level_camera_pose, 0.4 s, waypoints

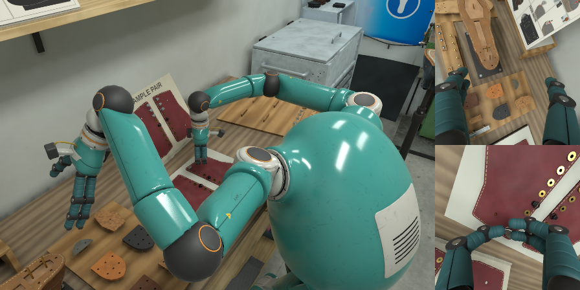R -57 728 921, 1 100 0, 2 0 -100, 6, tips 0 -13 129, 12 10 129, -12 12 131. L -319 482 489, -54 82 -18, -55 -19 81, 126, tips 0 75 145, 12 -74 147, -12 -74 147. Base. Camera 1611, 0 58 81, 100 0 0
R486682480501600500502500400006t500500500i500500500m500500500 L420620372446582482445481581126t500500500i500500500m500500500 B500500500

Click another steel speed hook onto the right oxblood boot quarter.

R481687476500600500494500400003t500501499i500501500m500497499
